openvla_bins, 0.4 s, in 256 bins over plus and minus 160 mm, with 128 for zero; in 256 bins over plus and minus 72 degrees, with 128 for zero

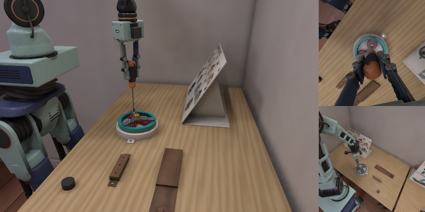R -105 -125 861, 1 91 42, 68 -31 66, 31. Base. Camera 466, -1 -91 -42

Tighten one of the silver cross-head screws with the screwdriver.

127 129 125 127 51 93 37 128 128 128
